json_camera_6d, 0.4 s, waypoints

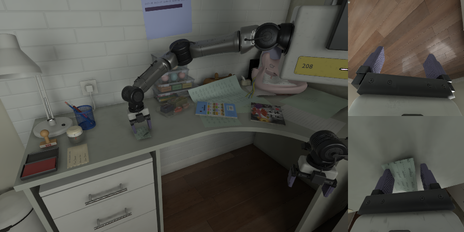R -154 54 908, 14 84 53, 92 -31 25, 63. L 462 240 655, 0 87 49, 92 20 -35, 94. Camera 1263, 0 -87 -49
{"right": {"position": [-0.154, 0.054, 0.908], "rotation": [-0.371, -0.455, 0.810, 0.918, -0.309, 0.247], "gripper": 0.063}, "left": {"position": [0.462, 0.240, 0.655], "rotation": [0.398, -0.452, 0.798, 0.917, 0.195, -0.347], "gripper": 0.094}}

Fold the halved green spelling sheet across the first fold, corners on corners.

{"right": {"position": [-0.150, 0.062, 0.914], "rotation": [-0.370, -0.451, 0.812, 0.929, -0.171, 0.328], "gripper": 0.064}, "left": {"position": [0.463, 0.240, 0.655], "rotation": [0.392, -0.453, 0.801, 0.920, 0.192, -0.342], "gripper": 0.094}}
